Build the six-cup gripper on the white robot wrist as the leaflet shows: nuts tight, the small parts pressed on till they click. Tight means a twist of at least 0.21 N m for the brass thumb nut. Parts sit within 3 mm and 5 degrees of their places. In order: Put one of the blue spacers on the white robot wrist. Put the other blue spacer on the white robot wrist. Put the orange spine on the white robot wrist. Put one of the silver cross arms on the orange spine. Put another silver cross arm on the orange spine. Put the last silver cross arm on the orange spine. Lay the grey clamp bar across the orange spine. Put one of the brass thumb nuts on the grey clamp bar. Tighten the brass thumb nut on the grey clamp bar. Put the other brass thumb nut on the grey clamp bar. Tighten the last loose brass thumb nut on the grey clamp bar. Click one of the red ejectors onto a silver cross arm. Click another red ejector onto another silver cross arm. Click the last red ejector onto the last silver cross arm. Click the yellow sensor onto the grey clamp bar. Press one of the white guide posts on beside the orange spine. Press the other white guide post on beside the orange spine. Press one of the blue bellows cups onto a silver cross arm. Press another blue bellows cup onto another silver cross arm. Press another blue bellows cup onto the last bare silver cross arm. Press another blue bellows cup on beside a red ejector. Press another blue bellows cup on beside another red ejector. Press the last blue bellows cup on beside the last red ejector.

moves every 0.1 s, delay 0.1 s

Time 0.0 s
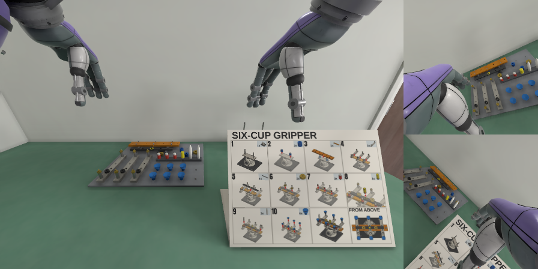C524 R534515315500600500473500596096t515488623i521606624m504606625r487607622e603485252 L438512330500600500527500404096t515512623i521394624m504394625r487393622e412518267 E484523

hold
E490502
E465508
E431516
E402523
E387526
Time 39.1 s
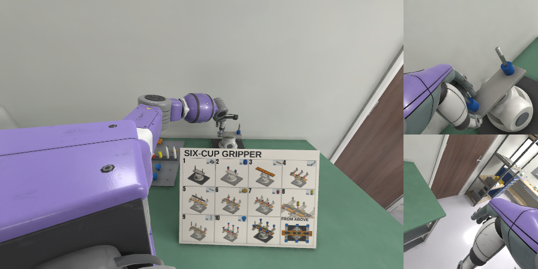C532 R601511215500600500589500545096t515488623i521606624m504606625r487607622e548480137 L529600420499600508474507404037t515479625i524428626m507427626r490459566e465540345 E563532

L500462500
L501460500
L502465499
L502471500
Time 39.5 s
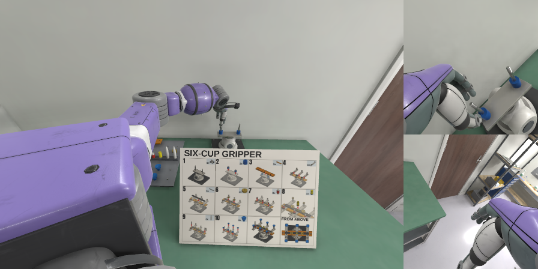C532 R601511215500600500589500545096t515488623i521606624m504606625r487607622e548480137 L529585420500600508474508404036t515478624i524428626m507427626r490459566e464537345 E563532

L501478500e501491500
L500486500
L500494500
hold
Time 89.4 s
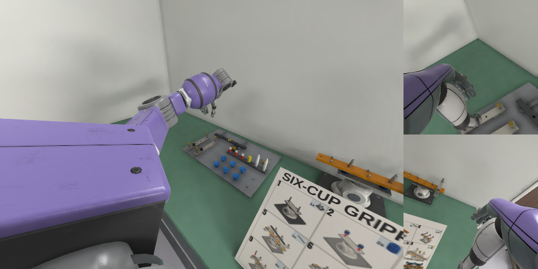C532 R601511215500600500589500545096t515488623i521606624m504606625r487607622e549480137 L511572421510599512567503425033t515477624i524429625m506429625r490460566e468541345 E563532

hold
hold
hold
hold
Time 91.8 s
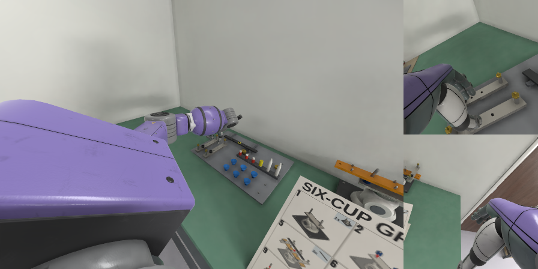C532 R615511167500600501596500530096t515488623i521606624m504606625r487607622e548505117 L520610409509599513567503425039t515480624i524426625m506426625r490460566e469553344 E563532

R501500491 L502509498
L500503499
hold
hold
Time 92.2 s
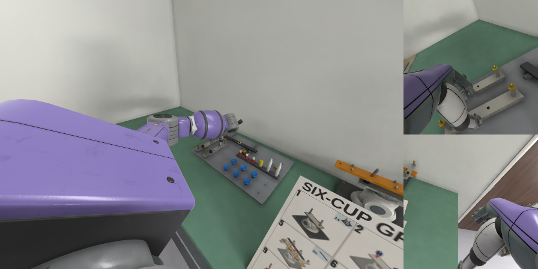C532 R616511163500600500596500529096t515488623i521606624m504606625r487607622e548507116 L521614408510599513567503425039t515480624i524426625m506426625r490460566e470554344 E563532

L500505501
L499511502
L500516502
L500517501
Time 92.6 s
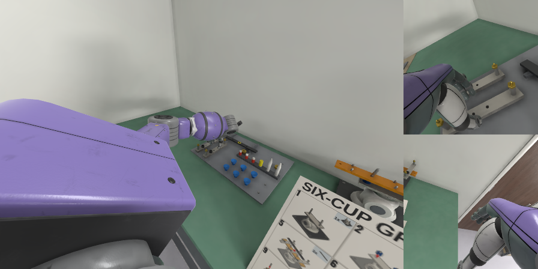C532 R616511163500600500596500529096t515488623i521606624m504606625r487607622e548507116 L521617409509599512567503425039t515480624i524426625m506426625r490460566e470555344 E563532

L501516500500500499500
L500514500
L500511500
L500507501
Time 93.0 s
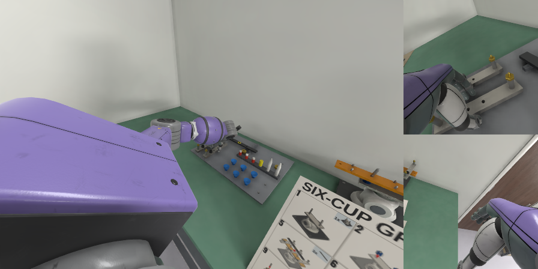C532 R616511163500600500596500529096t515488623i521606624m504606625r487607622e548507116 L521623409510599512567502425039t515480624i524426625m506426625r490460566e472558343 E563532

L500504501
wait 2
Lt500497500i500502500m500502500
Lt500495500i500504500m500504500
L501499499
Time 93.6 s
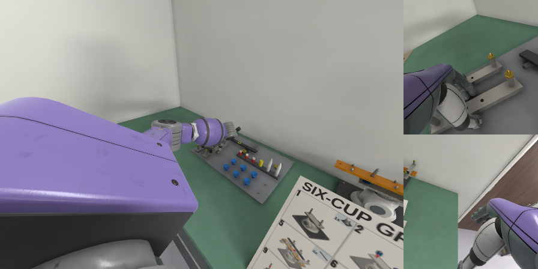C532 R616511163500600500596500529096t515488623i521606624m504606625r487607622e548507116 L521624409510599513567503425038t515480624i524427625m506426625r490460566e472559343 E563532

L501495499t500496500i500504500m500504500
L501489500t500497500i500503500m500504500
L500484500t500497500i500504500m500504500
L499482500t500497500i500503500m500504500
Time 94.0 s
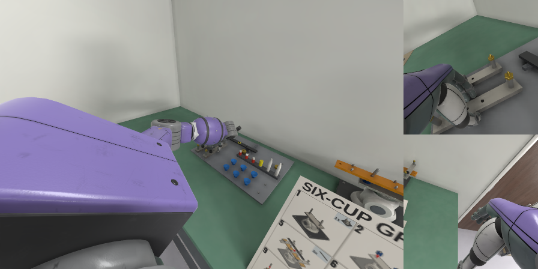C532 R616511163500600500596500529096t515488623i521606624m504606625r487607622e548507116 L521621409510599512567502425027t515474624i524432625m506432625r490460566e471557343 E563532

L499483500t500497500i500504500m500504500
L499486500t500497500i500503500m500504500
L500492500t500496500i500504500m500504500
Li500504500m500504500
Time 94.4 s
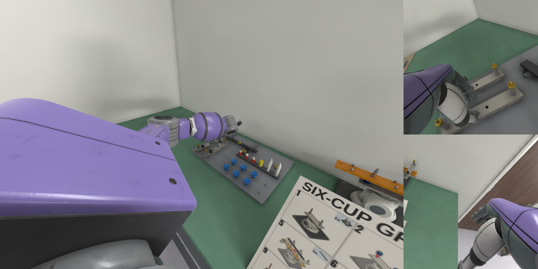C532 R616511163500600500596500529096t515488623i521606624m504606625r487607622e548507116 L521615409510599513567502425019t515471624i524436625m506437625r490460566e470555344 E563532

Lt500496500i500504500m500504500
Lt500496500i500504500m500504500
L500499500t500496500i500504500m500504500
L500490500t500496500i500504500m500504500
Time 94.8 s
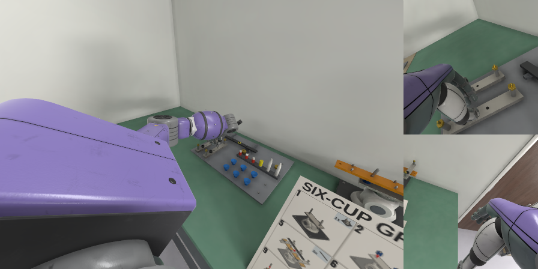C532 R616511163500600500596500529096t515488623i521606624m504606625r487607622e548507116 L521615409510599512567502425010t515466624i524441625m506442625r490460566e470555344 E563532

L500479500t500496500i500504500m500504500
L500466501t500496500i500504500m500505500
L500458501t500496500i500504500e497484503
L500451501t500496500i500504500e497482503
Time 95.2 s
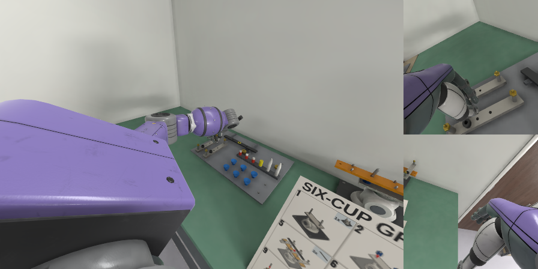C532 R616511163500600500596500529096t515488623i521606624m504606625r487607622e548507116 L521607409510599513567503425000t515461624i524446625m506447625r490460566e469553344 E563532

L501448500t500497499i499501499e500483503
L502451499t501489496i498505498m499506497r500500498
L502454499t502481492i497509496m499510495r500500497
L500461500t502480491i498510496m499510494r500500497
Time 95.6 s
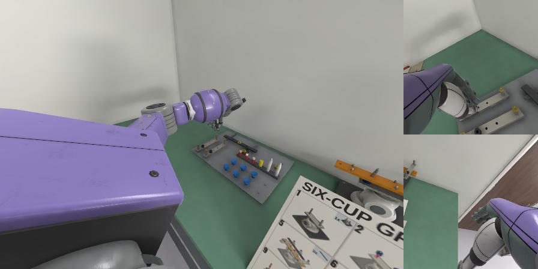C532 R616511163500600500596500529096t515488623i521606624m504606625r487607622e548507116 L521586409510599513567502425000t515458624i523449625m506449625r490460566e468546345 E563532

L499467501t502481492i498510496m499509495r500500497
L500476501r500500497
L501482500m499508496r500500497
L501490500r500500497
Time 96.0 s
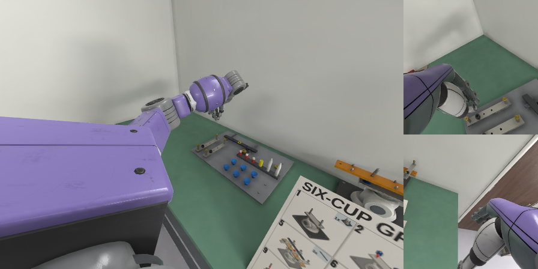C532 R616511163500600500596500529096t515488623i521606624m504606625r487607622e548507116 L521572409511599512567502425000t516455623i524450625m506451624r490460562e470542346 E563532

L500496500r500499497
Lr500499497
hold
Lr500499499
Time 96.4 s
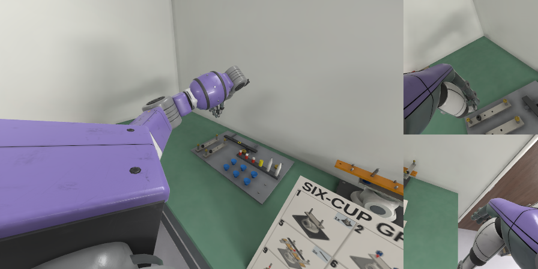C532 R616511163500600500596500529096t515488623i521606624m504606625r487607622e548507116 L522569409510599512567502425000t516455623i525450625m506451624r490459558e471542346 E563532

Lr500499499 B501499493
Lr500499499 B502496480
Lr500499499 B504492463
B505489448
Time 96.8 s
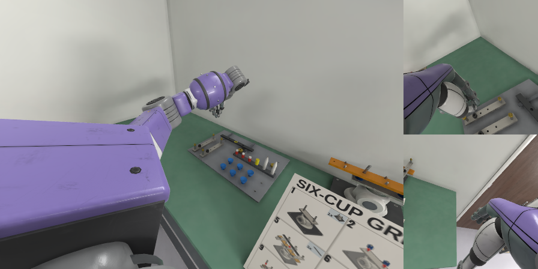C532 R616511163500600500596500529096t515488623i521606624m504606625r487607622e549507116 L522569409511599512567502425000t516455623i525450625m506451624r490458556e469542346 E563532

B506487436
B506486430
B507485430
B507486434
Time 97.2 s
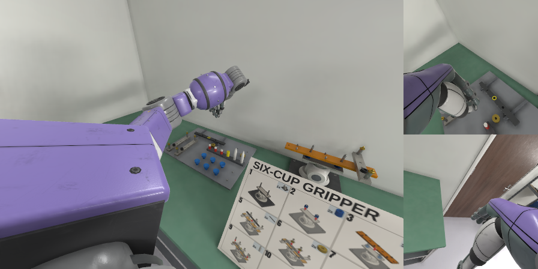C532 R616511163500600500596500529096t515488623i521606624m504606625r487607622e549507118 L522569409510599512567502425000t516455623i525450625m506451624r490457556e467542346 E563532

B506488440
B504491454
B503494468
B501497485
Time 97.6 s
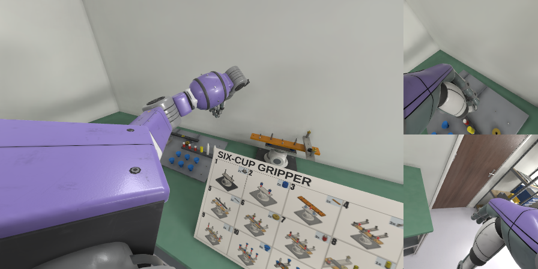C532 R616511163500600500596500529096t515488623i521606624m504606625r487607622e548507117 L521569409510599512567503425000t516455623i525450625m506451624r490457556e469542346 E563532

B501498489
B503497480
B507495463
B509492447
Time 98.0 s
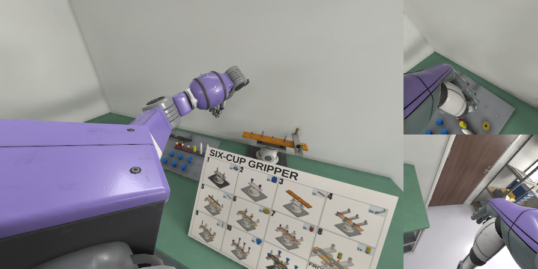C532 R616511163500600500596500529096t515488623i521606624m504606625r487607622e549507116 L522569409510599512567502425000t516455623i525450625m506451624r490457556e469542346 E563532

B511490435
B512489429
B512490429
B511490433
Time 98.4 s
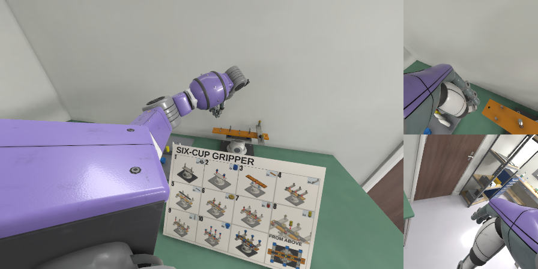C532 R616511163500600500596500529096t515488623i521606624m504606625r487607622e549507118 L522569409510599512567502425000t516455623i525450625m506451624r490457556e467542346 E563532

B510491440
B508493451
B505495466
B502498485
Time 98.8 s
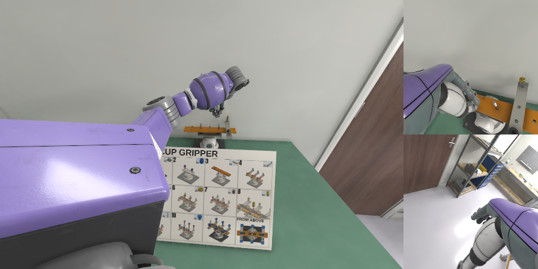C532 R616511163500600500596500529096t515488623i521606624m504606625r487607622e548507117 L521569409510599512567503425000t516455623i525450625m506451624r490457556e469542346 E563532

hold
hold
hold
hold
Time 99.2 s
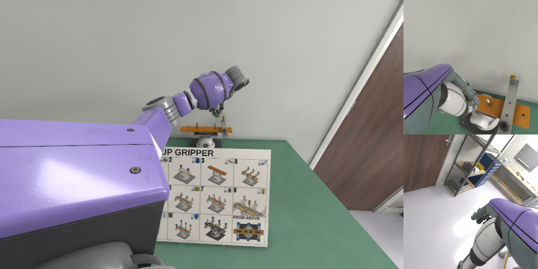C532 R616511163500600500596500529096t515488623i521606624m504606625r487607622e548507116 L521569409510599512567502425000t516455623i525450625m506451624r490457556e471542346 E563532

hold
hold
hold
L494501502501496500500
L487503503502492500500
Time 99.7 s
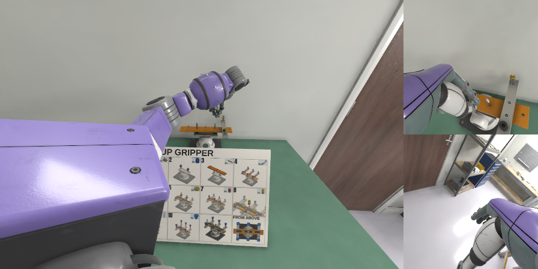C532 R616511163500600500596500529096t515488623i521606624m504606625r487607622e548507116 L522569409510599512567502425000t516455623i525450625m506451624r490457556e471542346 E563532

L480505505503489500500
L476506506504486500500
L473506507505484500500
L471507508506483500500
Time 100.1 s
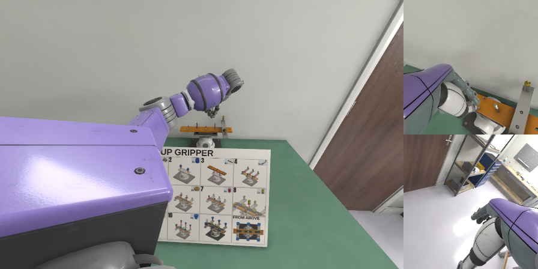C532 R616511163500600500596500529096t515488623i521606624m504606625r487607622e548507116 L514571411508598518577505436000t516455623i525450625m506451624r490457556e468542346 E563532

L471508508505483499500
L469508509505482499500
L469508509506483498500
L470509508507483498500
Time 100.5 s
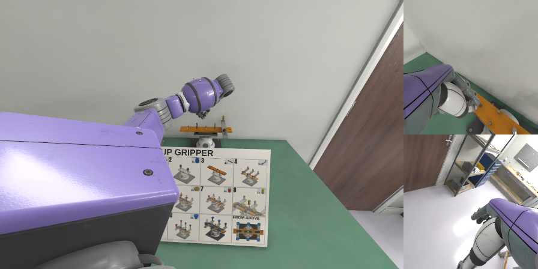C532 R616511163500600500596500529096t515488623i521606624m504606625r487607622e548507116 L502574415504596527590508458000t516455623i525450625m506451624r490457556e465543345 E563532

L470511508507483498500
L472511507506484498500
L475510506505486497500
L477510505505487497500
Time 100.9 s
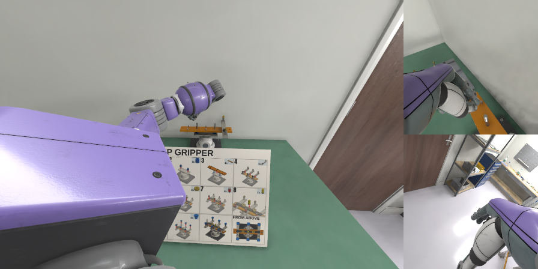C532 R616511163500600500596500529096t515488623i521606624m504606625r487607622e548507116 L489578419499593536598508481000t516455623i525450625m506451624r490457556e461544345 E563532

L482512504504490498500
L487514503503493498500
L493513502502496499500
L497510501
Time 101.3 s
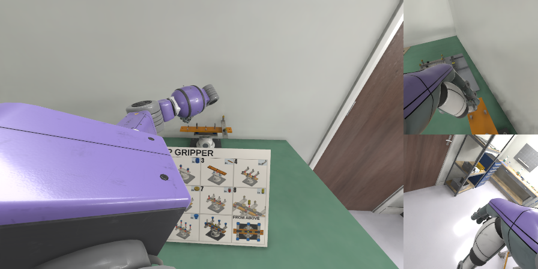C532 R616511163500600500596500529096t515488623i521606624m504606625r487607622e548507116 L481583421497591541600505496000t516455623i525450625m506451624r490457556e459544344 E563532

L500507500
L500504500
hold
L500501500
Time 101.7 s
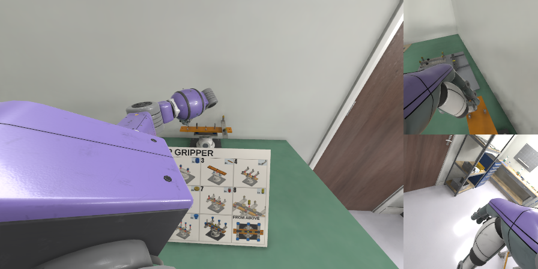C532 R616511163500600500596500529096t515488623i521606624m504606625r487607622e548507116 L481586421496591542600505498000t516455623i525450625m506451624r490457556e458545344 E563532

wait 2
Lt502483493i497509497
Lt501492496i498503498m500501498r500501502
Lt500509500i500490500m501487501r500501505
Lt499521501i500482500m501479502r500500507
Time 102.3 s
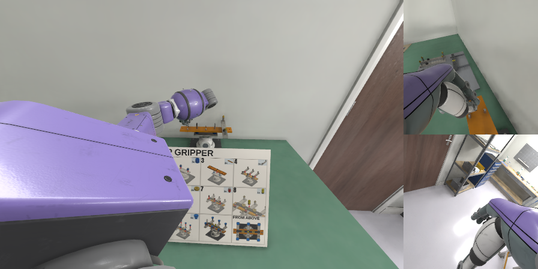C532 R616511163500600500596500529096t515488623i521606624m504606625r487607622e548507116 L481586421497591542600505498000t516456623i524449625m506450624r490458557e458545344 E563532

Lt499521502i500483501m500484501r500500507
Li499489500m500489500r500501505
Lm500496500r500502503
Li500498500
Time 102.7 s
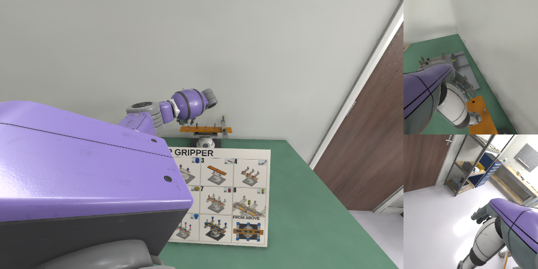C532 R616511163500600500596500529096t515488623i521606624m504606625r487607622e548507116 L481586421497591542600505498031t515476625i524431625m506430625r490459565e458545344 E563532

hold
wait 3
L499488500t500503500i500497500m500497500
L496476499
L485468496499500500500
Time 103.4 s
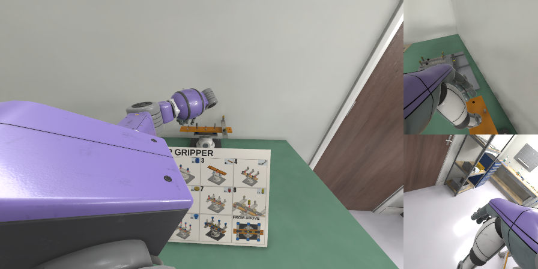C532 R616511163500600500596500529096t515488623i521606624m504606625r487607622e548507116 L480583421497591542600505498036t515479625i524428626m506428626r490460566e458544344 E563532

L472471492498500500500
L458482488498500500500
L449497484497500500500
L446508483496500500500e455471479
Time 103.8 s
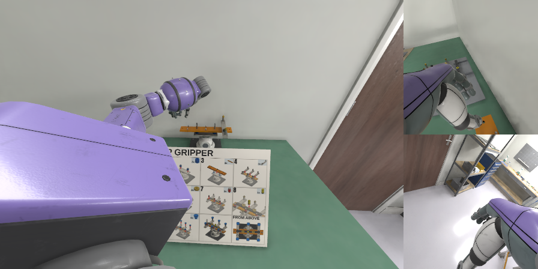C532 R616511163500600500596500529096t515488623i521606624m504606625r487607622e547507116 L470574418497591541600505498039t515480625i524426625m506426626r490460566e448538342 E563532

L447513484496500500500e461476478
L448517485496500499500e467478478
L449517486496500499500e472479478
L449517486497500500500e476483479
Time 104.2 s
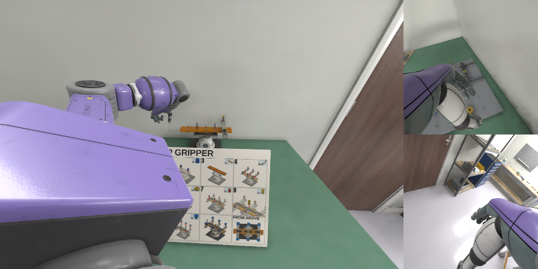C532 R616511163500600500596500529096t515488623i521606624m504606625r487607622e548507116 L448579411497593536600504497039t515480625i524426625m506426626r490460566e431527333 E563532

L448516485497500500500
L448517485496500500500
L447517486496500500500
L449516486497500500500
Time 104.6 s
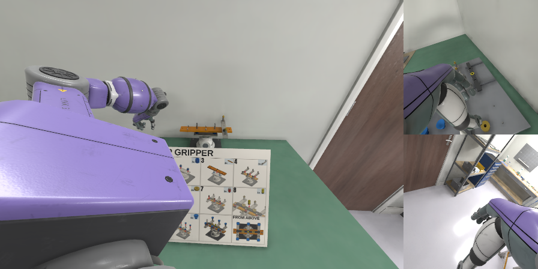C532 R616511163500600500596500529096t515488623i521606624m504606625r487607622e548507116 L426586405497595532600504497039t515480625i524426625m506426626r490460566e422520324 E563532

L448515485497500500500
L448515484497500500500
L448515484497500500500e487501485
L449516484497500500500
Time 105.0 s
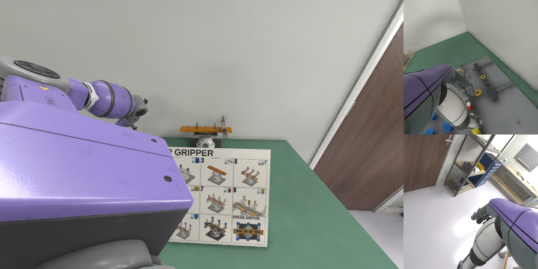C532 R616511163500600500596500529096t515488623i521606624m504606625r487607622e548507116 L405593399497596528600504496039t515480625i524426625m506426626r490460566e417517317 E563532

L450517484497500500500
L449517484497500500500
L450517485497500500500
L449517486497500500500
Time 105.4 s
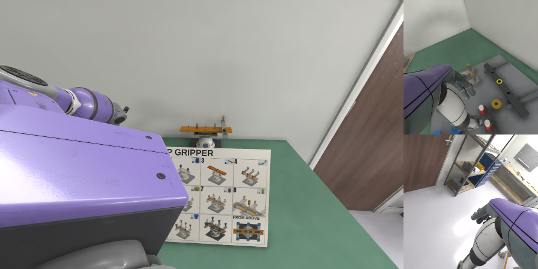C532 R616511163500600500596500529096t515488623i521606624m504606625r487607622e548507116 L383601392498597523600503496039t515480625i524426625m506426626r490460566e412520313 E563532

L449517486497500501500
L452516486497500501500
L456515486497500500500
L464512488498500500500
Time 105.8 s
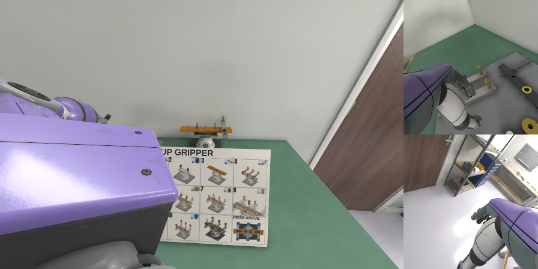C532 R616511163500600500596500529096t515488623i521606624m504606625r487607622e548507116 L362608386498598519600503496039t515480625i524426625m506426626r490460566e410527312 E563532

L469510490498500501500
L477507493
L484506495
L492503498499500500500
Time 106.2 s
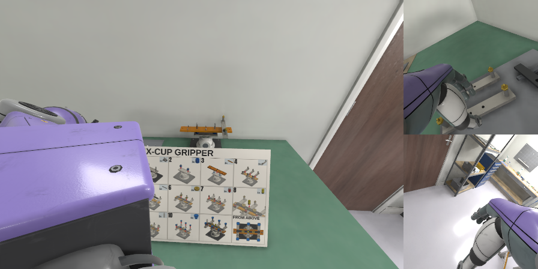C532 R616511163500600500596500529096t515488623i521606624m504606625r487607622e548507116 L349612381498599516600503495039t515480625i524426625m506426626r490460566e409536311 E563532

hold
L500500500
hold
hold
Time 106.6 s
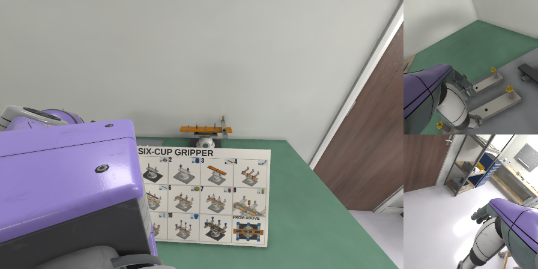C532 R616511163500600500596500529096t515488623i521606624m504606625r487607622e548507116 L347613381498599516600503495039t515480625i524426625m506426626r490460566e409538312 E563532

hold
L499505501
L499511501e501515500
L500516502e502520500
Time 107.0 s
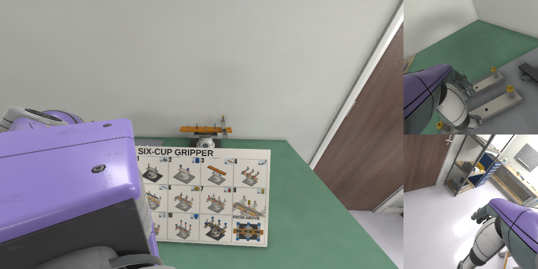C532 R616511163500600500596500529096t515488623i521606624m504606625r487607622e548507116 L347614381498599516600503495039t515480625i524426625m506426626r490460566e410539312 E563532

L500517501e502519500
L501516501e504518502
L500515500e504518501
L500511500501499500500
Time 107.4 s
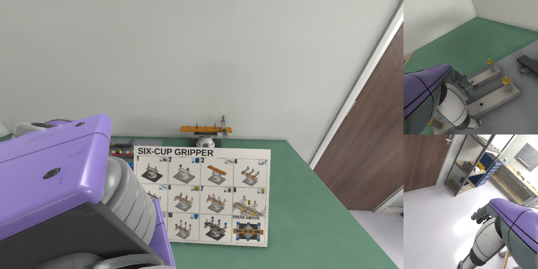C532 R616511163500600500596500529096t515488623i521606624m504606625r487607622e548507116 L347621381498599516600503495039t515480625i524426625m506426626r490460566e411547312 E563532

L499508500
L500504500
hold
hold
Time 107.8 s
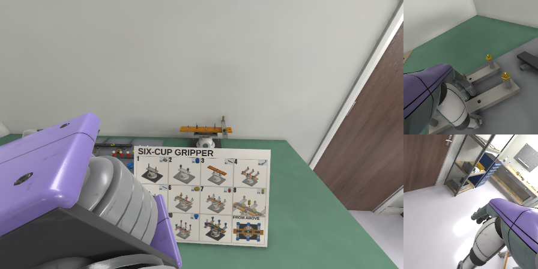C532 R616511163500600500596500529096t515488623i521606624m504606625r487607622e548507116 L347624381498599516600503496039t515480625i524426625m506426626r490460566e412551313 E563532

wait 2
Lt500495500i500503500m500503500
Lt500493500i500505500m500506500
Lt500493500i500505500
Lt500494500i500506500m500506500
